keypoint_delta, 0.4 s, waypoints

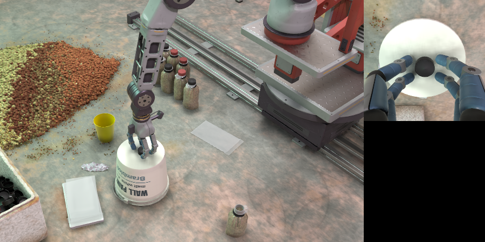R -104 1205 1221, 0 100 0, 64 0 -77, 39, tips 18 -27 147, 18 27 147, -18 27 147, -18 -27 147. Base. Camera 1413, 2 66 75, 100 -3 0

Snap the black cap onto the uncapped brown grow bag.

R501504499502501497496501504t500500500i500500500m500500500r500500500
